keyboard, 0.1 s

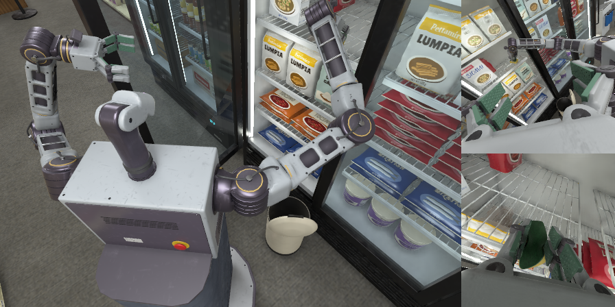R 398 527 1047, 56 58 59, 72 1 -70, 36. L -301 396 696, 96 26 10, 6 17 -98, 112. Camera 1805, -4 76 64, 100 5 0

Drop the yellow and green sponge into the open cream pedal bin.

R> x1
